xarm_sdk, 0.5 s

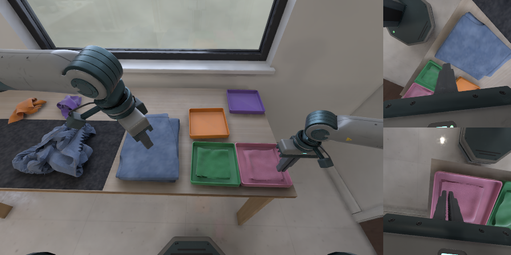R 434 -366 63, 0 1 -100, 2 100 1, 6. L 418 134 259, 12 -12 -99, 72 69 0, 0. Base. Head 0 49. Camera 133 -1 661, 66 0 -75, 0 -100 0
right.set_servo_cartesian([434.3, -366.5, 63.1, 179.5, -0.1, 178.7])
right.set_gripper_position(41)
left.set_servo_cartesian([417.5, 133.9, 259.2, 179.8, 9.9, 133.7])
left.set_gripper_position(0)
base.move(0.0, 0.0, 0.0)
head.move(0.0, 48.8)

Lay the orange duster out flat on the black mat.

right.set_servo_cartesian([435.6, -363.3, 96.6, 179.7, 0.9, 174.1])
right.set_gripper_position(200)
left.set_servo_cartesian([417.0, 133.8, 259.3, 179.8, 9.9, 133.7])
